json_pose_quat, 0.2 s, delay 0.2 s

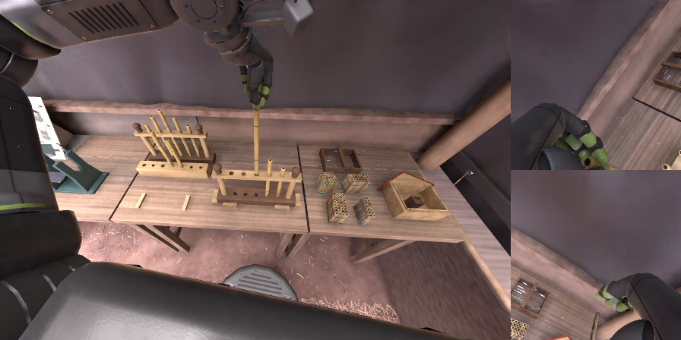R 411 -396 630, 1 0 -100, 100 0 1, 96, tips 15 -12 123, 21 106 124, 4 106 125, -13 107 122, -28 104 102. L 415 69 463, 0 0 -100, -96 28 0, 2, tips 17 -42 124, 22 -56 123, 4 -62 123, -13 -71 122, -28 -73 109. Base. Head 10 52. Camera 66 11 672, 60 11 -79, 17 -98 0
{"right": {"position": [0.411, -0.396, 0.630], "rotation": [0.001, 0.707, 0.707, 0.003], "gripper": 0.096, "thumb": [0.015, -0.012, 0.123], "index": [0.021, 0.106, 0.124], "middle": [0.004, 0.106, 0.125], "ring": [-0.013, 0.107, 0.122], "little": [-0.028, 0.104, 0.102]}, "left": {"position": [0.415, 0.069, 0.463], "rotation": [0.001, -0.601, 0.799, 0.001], "gripper": 0.002, "thumb": [0.017, -0.042, 0.124], "index": [0.022, -0.056, 0.123], "middle": [0.004, -0.062, 0.123], "ring": [-0.013, -0.071, 0.122], "little": [-0.028, -0.073, 0.109]}, "base": [0.000, 0.000, 0.000], "head": [0.175, 0.908]}

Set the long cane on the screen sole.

{"right": {"position": [0.411, -0.395, 0.630]}, "left": {"position": [0.415, 0.068, 0.430], "gripper": 0.000, "thumb": [0.016, -0.056, 0.119], "index": [0.021, -0.051, 0.121], "middle": [0.004, -0.053, 0.119], "ring": [-0.013, -0.070, 0.122]}}
